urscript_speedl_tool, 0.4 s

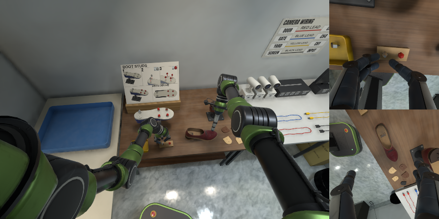R 291 752 503, 0 100 0, 28 0 96, 126, tips 0 -75 146, 12 74 147, -12 74 147. L -17 982 470, 2 100 0, 100 -2 9, 20, tips 0 19 145, 12 -18 147, -12 -18 147. Base. Camera 1817, 0 80 60, 100 0 0

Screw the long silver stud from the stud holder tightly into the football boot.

speedl(in_tool([0.000, 0.000, 0.000, 0.00, 0.00, 0.00]), a=5) # right
rq_move(0) # right
set_thumb([0.000, 0.000, 0.000]) # right
set_index([0.000, 0.000, 0.000]) # right
set_middle([0.000, 0.000, 0.000]) # right
speedl(in_tool([-0.002, 0.004, 0.045, 0.00, 0.00, 0.07]), a=5) # left
rq_move(204) # left
set_thumb([0.000, 0.007, 0.000]) # left
set_index([0.000, -0.006, -0.001]) # left
set_middle([0.000, -0.007, 0.000]) # left
set_base([0.000, 0.000, 0.000])
